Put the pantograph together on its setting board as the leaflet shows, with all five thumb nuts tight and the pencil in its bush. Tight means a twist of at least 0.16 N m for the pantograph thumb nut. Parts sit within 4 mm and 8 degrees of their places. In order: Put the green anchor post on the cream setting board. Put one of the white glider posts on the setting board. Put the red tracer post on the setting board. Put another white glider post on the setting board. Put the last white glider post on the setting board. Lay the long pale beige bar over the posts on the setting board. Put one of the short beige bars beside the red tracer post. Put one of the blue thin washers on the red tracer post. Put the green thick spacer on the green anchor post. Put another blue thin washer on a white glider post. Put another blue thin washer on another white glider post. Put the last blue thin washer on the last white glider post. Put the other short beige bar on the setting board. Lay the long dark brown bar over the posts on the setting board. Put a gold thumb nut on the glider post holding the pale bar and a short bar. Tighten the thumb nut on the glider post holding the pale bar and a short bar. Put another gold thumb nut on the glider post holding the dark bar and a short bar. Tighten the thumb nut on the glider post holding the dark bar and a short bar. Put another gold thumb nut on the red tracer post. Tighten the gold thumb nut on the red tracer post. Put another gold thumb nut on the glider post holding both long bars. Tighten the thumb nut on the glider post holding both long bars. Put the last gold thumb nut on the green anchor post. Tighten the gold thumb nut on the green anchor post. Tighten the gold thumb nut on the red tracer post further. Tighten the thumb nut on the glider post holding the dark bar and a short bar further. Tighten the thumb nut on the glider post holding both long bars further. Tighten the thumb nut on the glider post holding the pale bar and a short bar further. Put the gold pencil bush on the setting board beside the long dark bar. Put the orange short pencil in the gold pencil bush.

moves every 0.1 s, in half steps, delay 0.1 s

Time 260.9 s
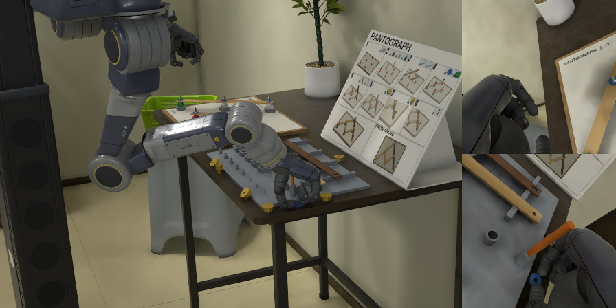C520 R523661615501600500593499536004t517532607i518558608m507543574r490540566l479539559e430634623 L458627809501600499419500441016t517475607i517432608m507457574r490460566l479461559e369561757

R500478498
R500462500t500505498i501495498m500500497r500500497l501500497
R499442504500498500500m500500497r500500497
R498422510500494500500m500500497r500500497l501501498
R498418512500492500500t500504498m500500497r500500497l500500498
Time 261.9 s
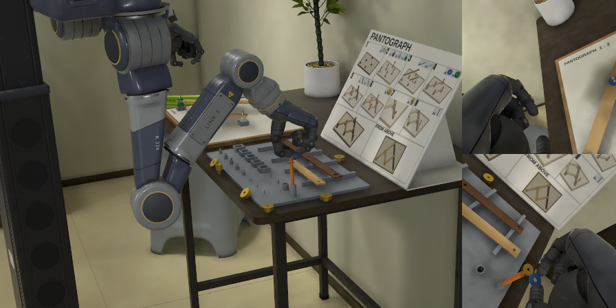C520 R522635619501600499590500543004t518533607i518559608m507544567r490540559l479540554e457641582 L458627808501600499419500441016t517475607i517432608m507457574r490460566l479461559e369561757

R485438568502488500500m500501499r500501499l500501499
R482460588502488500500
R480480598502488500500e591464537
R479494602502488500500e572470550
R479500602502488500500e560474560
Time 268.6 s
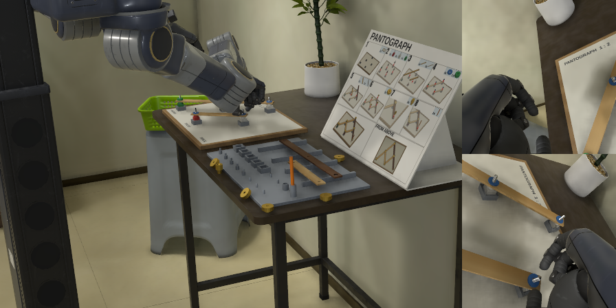C520 R498649752500600499550501587016t518525607i517568608m507543573r490540564l478540557e490603651 L458627809501600499419500441016t517475607i517432608m507457574r490460566l479461559e368561756

Rl501499502
R500484498l501499502
R500462498l501500501
R501436492l500499501e518476501
R503416482502498500500e527474495
R510416459504496499500
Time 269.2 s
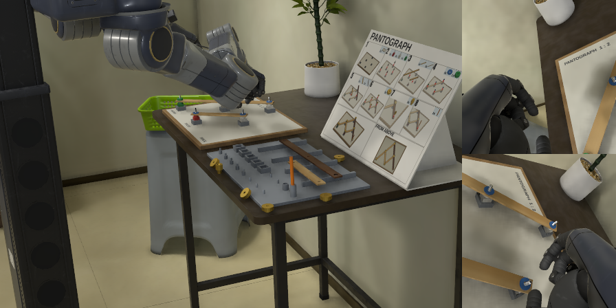C520 R498642751500600500550500587016t518525607i517568608m506543574r490540566l479540559e492601651 L458627809501600499419500441016t517475607i517432608m507457574r490460566l479461559e368561756

R518434428504496499500
R524460405504498501500
R526482393504498503500
R527496389504496503500e531546410
R527500389504496501500
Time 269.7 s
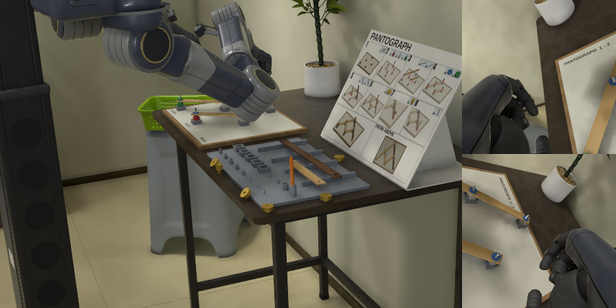C520 R503627732500600504547496588016t518525607i517568608m506543574r490540566l478539560e503607635 L458627808501600499419500441016t517475607i517432608m507457574r490460566l479461559e368561756

R527502389502496500500
R527502389502496500500
R528500391504496501500
R528500391504496503500e484536410
R529500389504498503500e476534410
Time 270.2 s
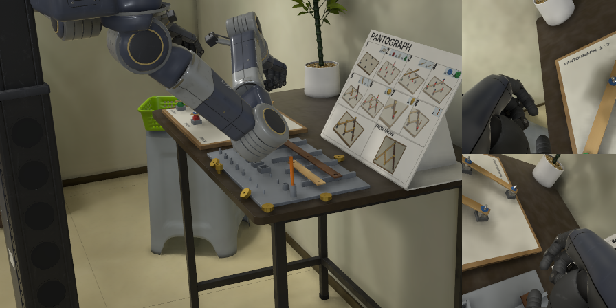C520 R511627703500600509544492589016t518525607i517568608m506543574r490540566l478539560e504620610 L458627809501600499419500441016t517475607i517432608m507457574r490460566l479461559e368561756

R527502389504496501500e465534416
R525502389e455534422
R526500391502496502500e448530431
R528500391504496503500e444526439
R529502389504496501500e443524447
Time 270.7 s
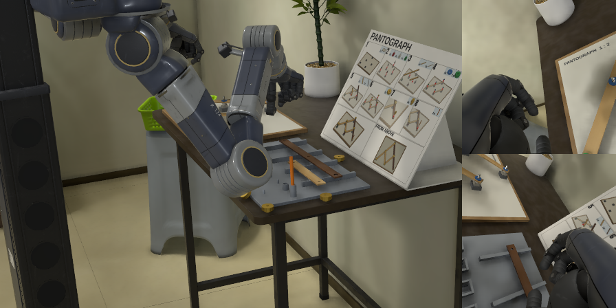C520 R517627677499599512542489590016t518525607i517568608m506543574r490540566l478539560e493629587 L458627808501600499419500441016t517475607i517432608m507457574r490460566l479461559e368561756

R529502389504496501500e443520455
R529500389504496503500e450514464
R527500387504496503500e457510470
R527502387504498501500e467506471
R529500389504498501500e475500471
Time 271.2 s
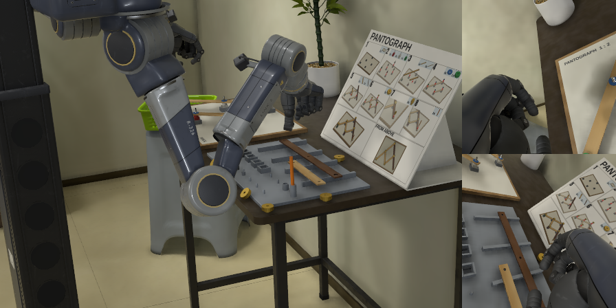C520 R526627645497598517539485591016t518525607i517568608m506543574r490540566l478539560e478634576 L458627809501600499419500441016t517475607i517432608m507457574r490460566l479461559e368561756

R527500389504496503500
R527500387504496503500
R527500389504496503500
R527500389504496501500
R527500389504498501500e504478456
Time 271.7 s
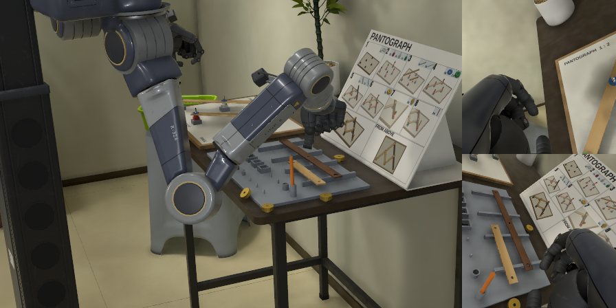C520 R533627618496598521537482591016t518525607i517568608m506543574r490540566l478539560e474633568 L458627808501600499419500441016t517475607i517432608m507457574r490460566l479461559e368561756

R528500391504498501500e503468442
R528502391504496501500e506460438
R526502391504496503500e504454436
R526500391504498503500e508452445
R528498393504498501500e516454456
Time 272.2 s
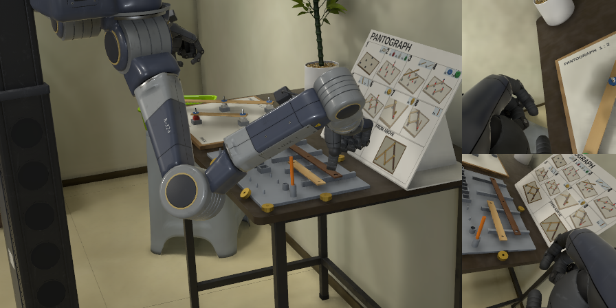C520 R541627586494596526534478592016t518525607i517568608m506543574r490540566l478539560e474624553 L458627808501600499419500441016t517475607i517432608m507457574r490460566l479461559e368561756

R528498395504496501500e522450459
R526500407504496501500e519444455
R521500421e517448463
R512500447500500500500e514466480
R504498480
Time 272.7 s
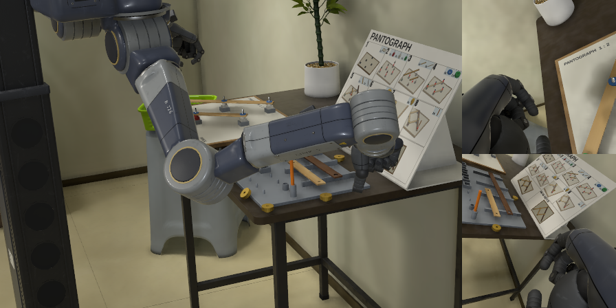C520 R548627560492595529532474591016t518525607i517568608m506543574r490540566l478539560e479611542 L458627808501600499419500441016t517475607i517432608m507457574r490460566l479461559e368561756

hold
hold
R498500500
hold
hold
Lt500503504i499495506m499500505
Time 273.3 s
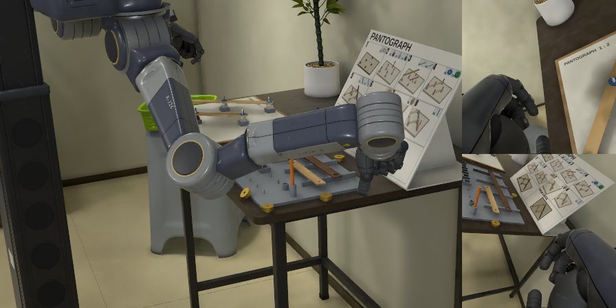C520 R549627557492595529532475591016t518525607i517568608m506543574r490540566l478539560e480609541 L458627808501600499419500441016t517475607i517432608m507457574r490460566l479461559e369561757

Lt500513514i500483516m499496523
Lt500525517i502471516m498474544
Lt499531512i505471509m500450544
Lt500524504i505483502m499442528
Lt498513499i505495500m502464508
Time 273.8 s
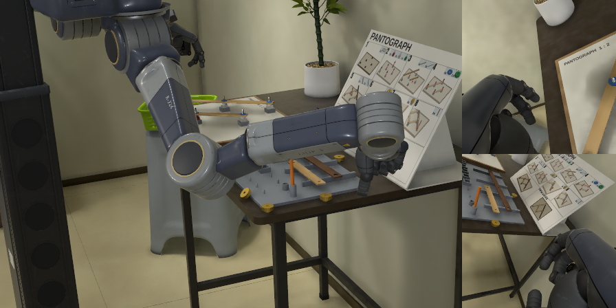C520 R549627557492595529532475591016t518525607i517568608m506543574r490540566l478539560e480609541 L458627808500600499419500441077t517503625i520399625m504423623r490460566l479461559e369561757

Lt498505498i503497499m501481500
hold
hold
hold
Lt500501500
L502498488t500486502i500512501m501508500
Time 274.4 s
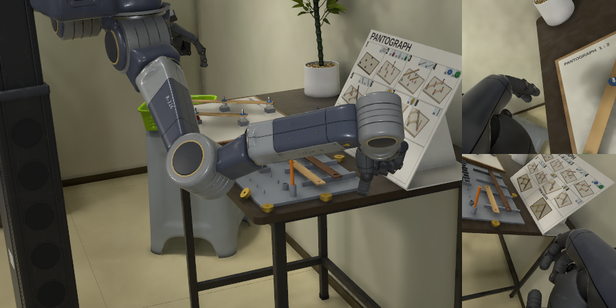C520 R549627557492595529532475591016t518525607i517568608m506543574r490540566l478539560e480609541 L458627808501600499419500441096t515512623i524394624m506394625r490460566l479461559e368561756

L513494466500502500500t500482502i500516501m501512500
L525494442i500515501m500512500
L535500419500504500500t500489500i500513500m500512500e506468499
L542504406500506500500t500489500i500513500m500512500e516468503
L543506402500506500500t500487500i500512500m500512500e521474506
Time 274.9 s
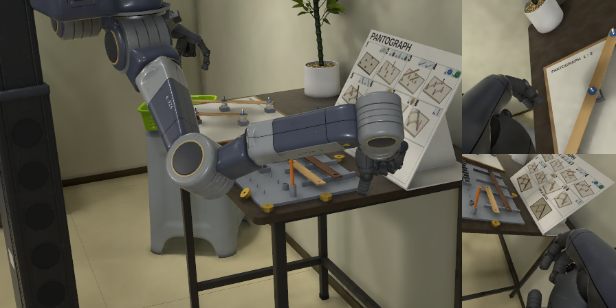C520 R549627557492595529532475591016t518525607i517568608m506543574r490540566l478539560e480609541 L464627797501600499418500443069t515494625i523412625m506408625r490460566l479461559e369556756

L543508402t500488500i500512500m500512500e527480509
L540510404500504500500t500491500i500507500m500512500e532492514
L542508404498506500500t500493500i500505500m500511500e537500517
L545508403498506500500t500497500i500503500m500505500e547508521
L545508403500504500500t500501500i500501500m500501500e557514523
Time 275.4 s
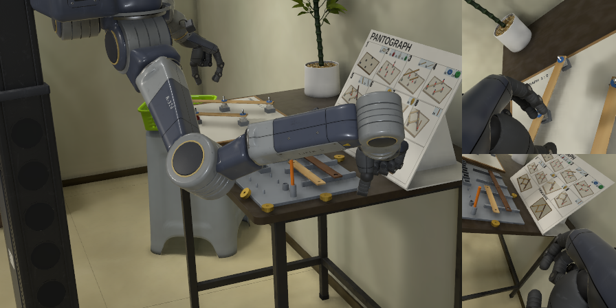C520 R549627557492595529532475591016t518525607i517568608m506543574r490540566l478539560e480609541 L476629770500600499415500447036t515478625i523428625m506427625r490460566l479461559e377552759

L544506405500504500500t501495499i500504500m500502500r500500499e561516524
L544508406500504500500t500498500i500501500r500499500e569522523
L544508405500504500500t500496499i500502499m500502499e579524521
L544508405500506500500t500501500i500499500m500501500r500500501e591524515
L544506405t500501500e598522510
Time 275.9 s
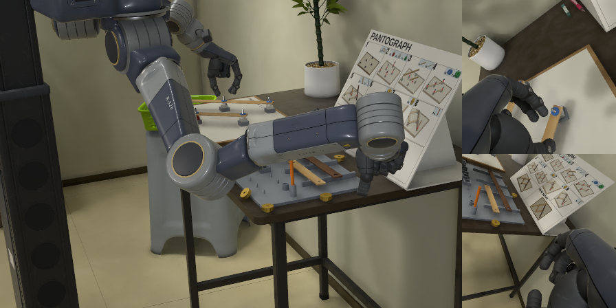C520 R549627557492595529532475591016t518525607i517568608m506543574r490540566l478539560e480609541 L488631744500600500413500451029t515475624i523431625m506430625r490459566l479461559e395557765

L542506404498504500500e602524501
L540506404498506500500e606524489
L542506404500506500500e612520480
L544504405500506498500e613516470
L542506404e609520463
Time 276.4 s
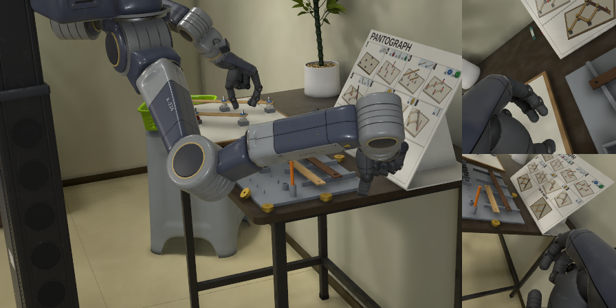C520 R549627557492595529532475591016t518525607i517568608m506543574r490540566l478539560e480609541 L500633718500600499411500455030t515476624i523430625m506431625r490460566l479461559e423563764

L540508406500504500500e604520454
L540508406500506500500e600518445
L542508406500506500500e590516442
L542508406500504500500e586516433
L540506406500504500500e579514427
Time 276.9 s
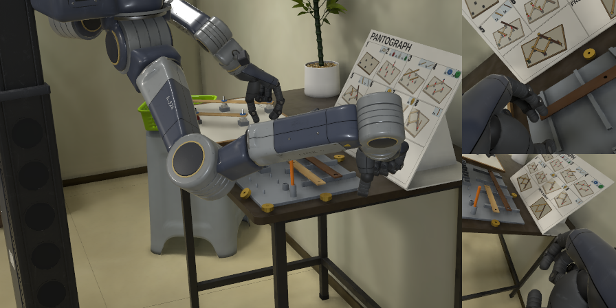C520 R549627557492595529532475591016t518525607i517568608m506543574r490540566l478539560e480609541 L513635692500600499409500459030t515476624i523430625m506431625r490460566l479461559e451568751

L540506406500506498500e569516425
L542506406498506498500e562518420
L542506408e554512420
L539508410500504500500e548512415
L536508417500506498500e539508420
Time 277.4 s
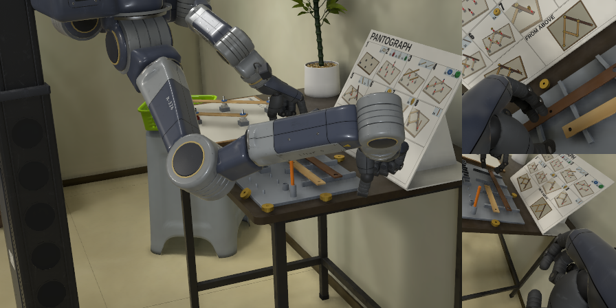C520 R549627557492595529532475591016t518525607i517568608m506543574r490540566l478539560e480609541 L524638666500600499407500463030t515476624i523430625m506431625r490460566l479461559e469572729

L527508434
L519508455
L509514473498502500500
L504514489
hold
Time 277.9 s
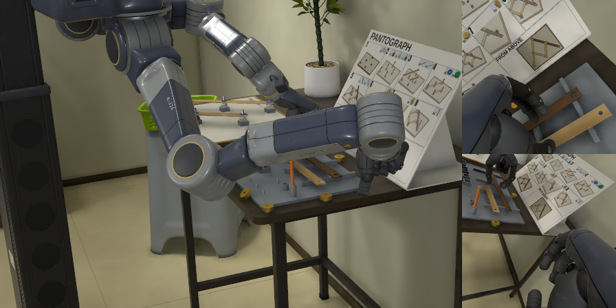C520 R549627557492595529532475591016t518525607i517568608m506543574r490540566l478539560e480609541 L531640650500600499406500465030t515476624i523430625m506431625r490460566l479461559e476575714

L498502500500500498500
hold
hold
hold
hold
L497496504
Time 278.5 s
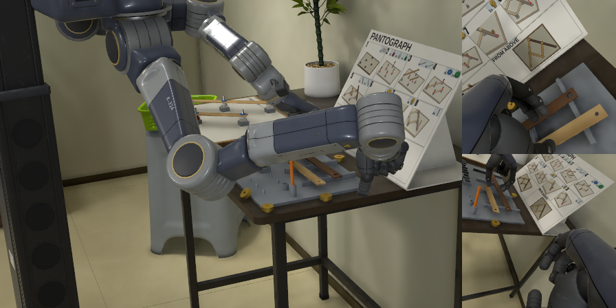C520 R549627557492595529532475591016t518525607i517568608m506543574r490540566l478539560e480609541 L532642649501600499406500466030t515476624i523430625m506431625r490460566l479461559e476575713

hold
hold
hold
L496516501
L495536503
L495540503
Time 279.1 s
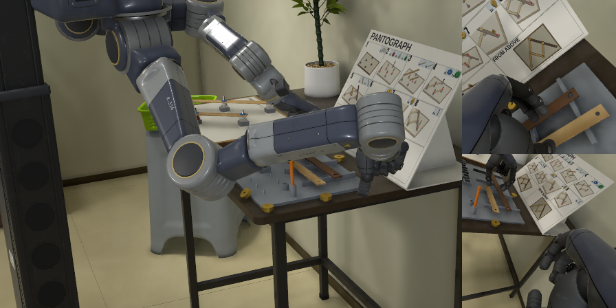C520 R549627557492595529532475591016t518525607i517568608m506543574r490540566l478539560e480609541 L532643649501600499406500466030t515476624i523430625m506431625r490460566l479461559e476576714

L498534502500500500500e502512490
L496528499
L498520500
L498516502
L498512502
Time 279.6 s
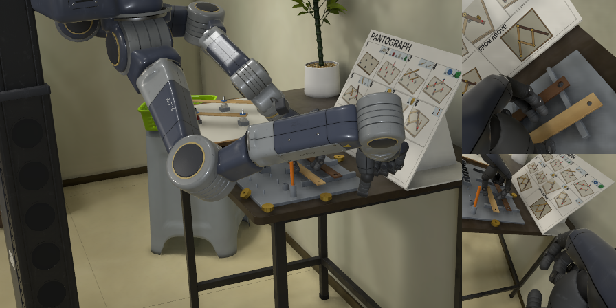C520 R549627557492595529532475591016t518525607i517568608m506543574r490540566l478539560e480609541 L531652649500600499406500466030t515476624i523430625m506431625r490460566l479461559e476580712

L498506502
L498504502
hold
hold
Lt500496500i500504500m500504500
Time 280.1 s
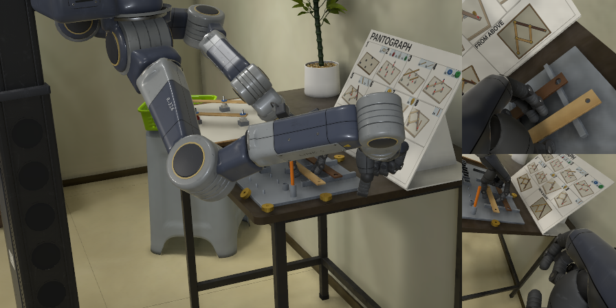C520 R549627557492595529532475591016t518525607i517568608m506543574r490540566l478539560e480609541 L532654650500600499406500466030t515476624i523430625m506431625r490460566l479461559e476582712

Lt500495500i500505500m500505500
Li500505500m500505500
L498498500t500496500i500505500m500505500
Lt500496500i500505500m500505500
Lt500496500i500505500m500505500
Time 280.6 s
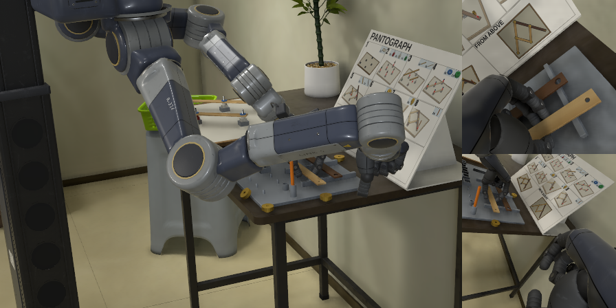C520 R549627557492595529532475591016t518525607i517568608m506543574r490540566l478539560e480609541 L532654650500600499406500466019t515471624i524436625m506436625r490460566l479461559e476582712

Lt500499500i500501500m500501500
Lt501488496i499505498m500505497r500500498l500500499
Lt502477492i498510496m499509495r500500497l501500497
Lt503471488i498513495m499513493
Lt503473489r500500497
L498496502i498514495m499514494r500500497l501500498
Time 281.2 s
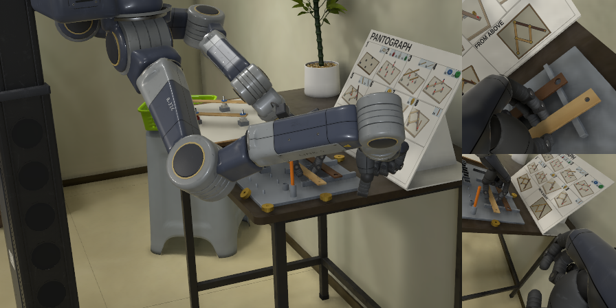C520 R549627557492595529532475591016t518525607i517568608m506543574r490540566l478539560e480609541 L532654650500600499406500466014t515468624i523439625m506439625r490460564l479461557e476582712

L496478501l501500498
L495454503500502500500r500500497l500500498
L491434517500508500500l500500498e497460528
L483428536500514500500
L470448564500518500500t502474489m500513494r500499497l500499498
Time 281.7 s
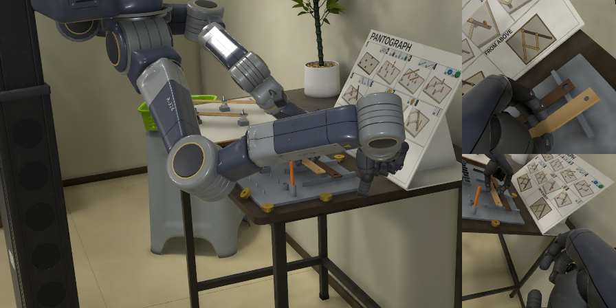C520 R549627557492595529532475591016t518525607i517568608m506543574r490540566l478539560e480609541 L531648650500600499405500467014t516468624i523438625m505439625r490460560l479461554e475577716

L459474590500520500500e448478602
L455490601500522500500e433484608
L453498601500522500500e422482603
L453500599500520502500r500499499l500499499e413486594
L453498599500520502500e405480586
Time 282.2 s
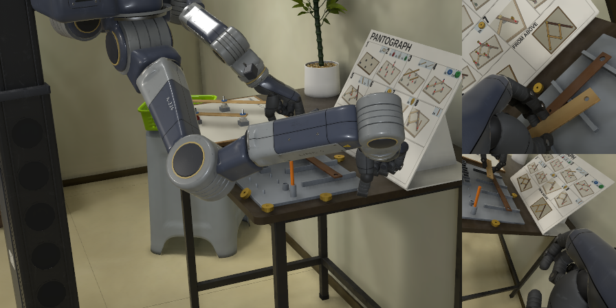C520 R549628557492595529532475591016t518525607i517568608m506543574r490540566l478539560e480609541 L522638671501600499401501485014t515468624i523439625m506439625r490459557l479460552e460570742

L453498599500522500500e394480576
L455498601500522500500r499499499l500499500e388474567
L455498601500520500500e386468554
L453500601500520500500e391462537
L453500599500520502500e400450524
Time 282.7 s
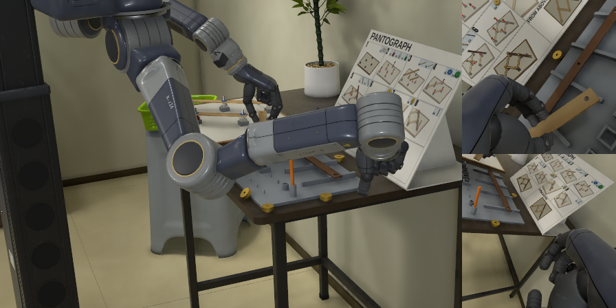C520 R549627557492595529532475591016t518525607i517568608m506543574r490540566l478539560e480609541 L508638700500600499400500507014t515468624i523439625m506439625r490458556l478458551e431564761

L453500599500522502500
L453500599500520500500
L455500599500520500500
L455498599500520500500
L455498599500522500500
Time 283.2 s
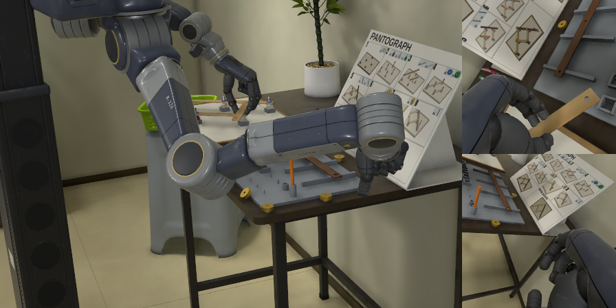C520 R549627557492595529532475591016t518525607i517568608m506543574r490540566l478539560e480609541 L496638727499600499403500525014t515468624i523439625m506439625r490458556l478458551e405554765

L453498599498524500500t501474490r500499500
L455498599498524500500e444558494
L455500597500522500500
L455500597502522500500
L458502592502520500500e493526497
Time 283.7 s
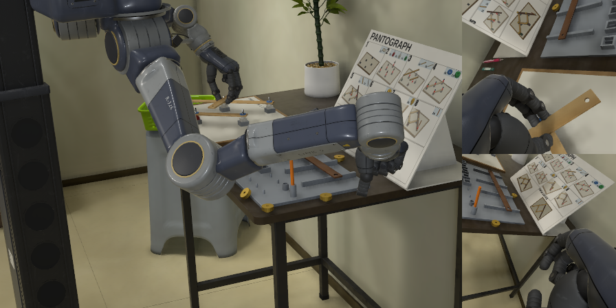C520 R549627557492595529532475591016t518525607i517568608m506543574r490540566l478539560e480609541 L485638752500600498409501542014t515468624i523439625m506439625r490457556l478458551e386570764

L462506584500518502500e504516499
L469508565500514502500e514512503
L477510545502510500500
L487514524502506500500
L494516509
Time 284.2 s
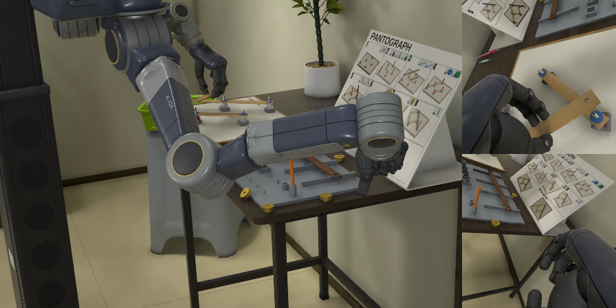C520 R549627557492595529532475591016t518525607i517568608m506543574r490540566l478539560e480609541 L475640774499600498417501556014t514468624i523439625m506439625r490457556l478458551e386575763

L498512502
hold
hold
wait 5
L498502498
L498506498
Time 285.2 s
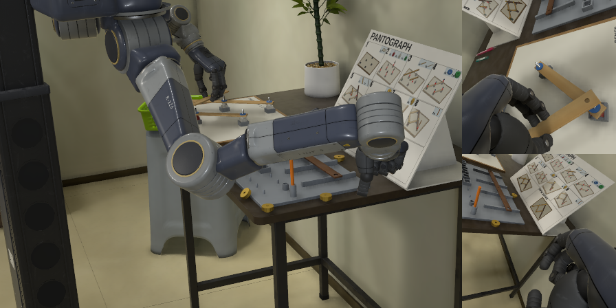C520 R549627557492595529532475591016t518525607i517568608m506543574r490540566l478539560e480609541 L474642776499600498418500557014t514468624i523439625m506439625r490457556l478458551e387577763

L496510497
hold
L498502498
L498502498498498498500
hold
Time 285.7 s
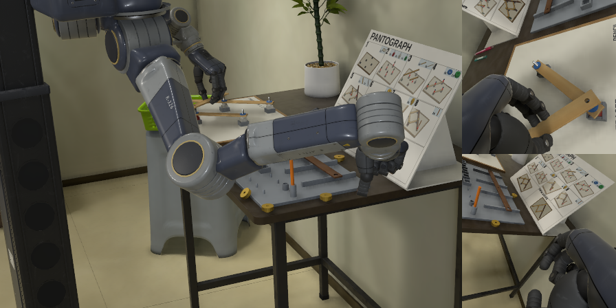C520 R549627557492595529532475591016t518525607i517568608m506543574r490540566l478539560e480609541 L474644775499600499418500557014t514468624i523439625m506439625r490457556l478458551e387578763

L498502500500500500500
L500504500
L498504500
L498504500
L498504500
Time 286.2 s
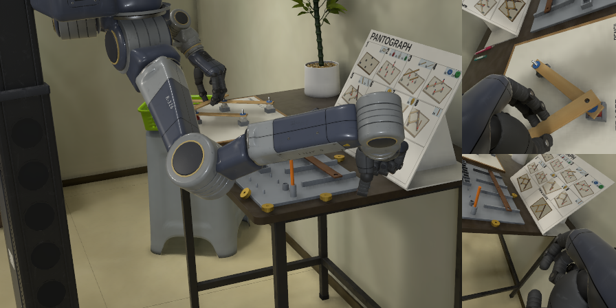C520 R549627557492595529532475591016t518525607i517568608m506543574r490540566l478539560e480609541 L474645775499600498418501557014t514468624i523439625m506439625r490457556l478458551e387579763

L498504500
hold
hold
hold
L500502502
L500504502500498500500
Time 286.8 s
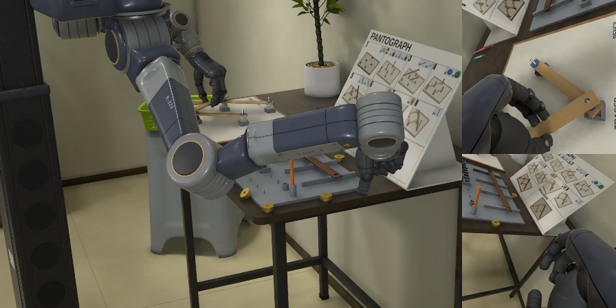C520 R549627557492595529532475591016t518525607i517568608m506543574r490540566l478539560e480609541 L474646775499600498418501557014t514468624i523439625m506439625r490457556l478458551e387579763

L498504500
L498504500
L498504500
L498504500
L498504500
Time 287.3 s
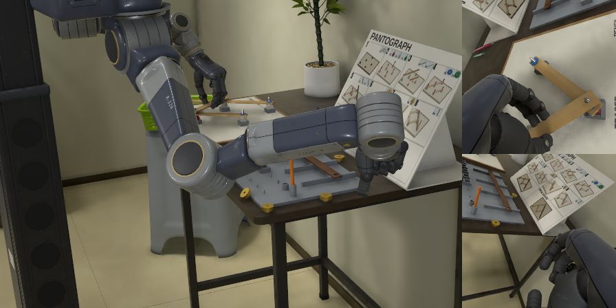C520 R549627557492595529532475591016t518525607i517568608m506543574r490540566l478539560e480609541 L474647775499600498417500556014t514468624i523439625m506439625r490457556l478458551e387580763

hold
hold
hold
Lt504475490i498514495m500513494
Lt504476490
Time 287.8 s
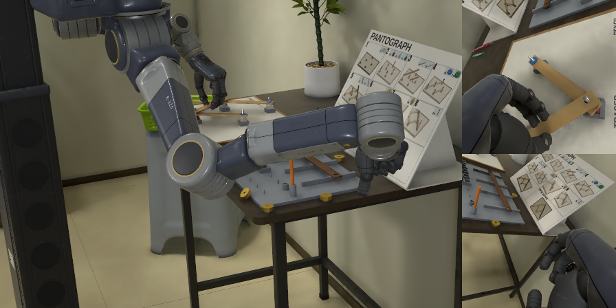C520 R549627557492595529532475591016t518525607i517568608m506543574r490540566l478539560e480609541 L474648775499600498417500556011t514466623i523440625m506440625r490457556l478458551e387581763

Lt502488496i499507498m500506498
Lt499501500i500499500m499499500
Lt499502500i500497500m499497500
Lt499504500i500496500m499496500
Lt500504500i500495500m500496500
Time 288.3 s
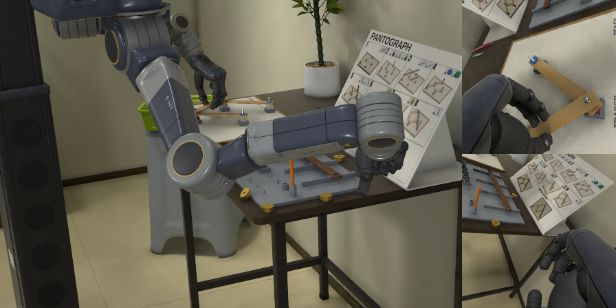C520 R549627557492595529532475591016t518525607i517568608m506543574r490540566l478539560e480609541 L474648775499600498417500556012t515467624i523440625m506440625r490457556l478458551e387581763

Lt500507500i500493500m500493500r500501502l500501502
Lr500502506l501501504
Li501496500m500495500r500502506l500501504
Lt501502501r500500504l500501503
Lr500500503l500500503
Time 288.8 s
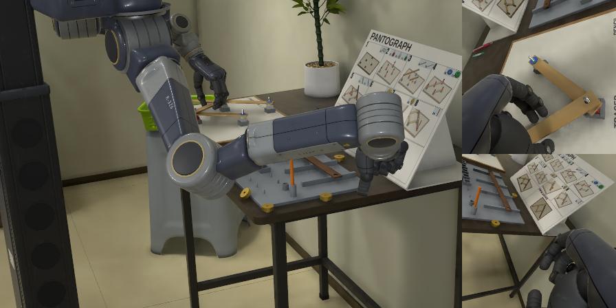C520 R549627557492595529532475591016t518525607i517568608m506543574r490540566l478539560e480609541 L474648775499600498417500556029t514475624i523431625m506431625r490459561l478459555e387581763

Ll500500502
Lr500500502
Lr500500502l500500501
hold
Lr500501501
L498480500500498500500r500501501l501501501e496484501
L500454498500496500500e491466502
L510440479500490500500e487460502
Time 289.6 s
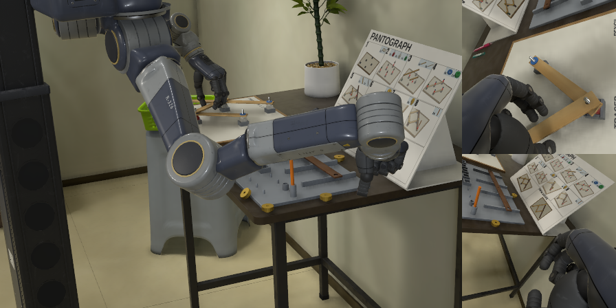C520 R549627557492595529532475591016t518525607i517568608m506543574r490540566l478539560e480609541 L474648775499600498417500556031t515476625i524431625m506430625r490459566l478460558e386579763

L525442452500482500500e488464500
L540460428500478500500l500501501e494464501
L548480415500478498500e509460506
L551494410500478498500
L552498408500476500500
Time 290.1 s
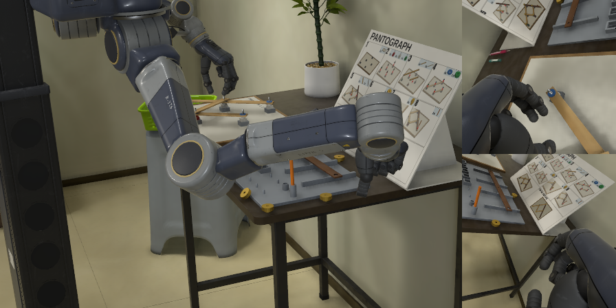C520 R549628557492595529532475591016t518525607i517568608m506543574r490540566l478539560e480609541 L482635762500600498409500542031t515476625i524431625m506430625r490460566l478461560e385569764

L552500408500476500500e555446508
L550500408500476498500e573426503
L550498408500476498500e584438499
L550498406498476500500e586476498
L552498408498474500500e590504497
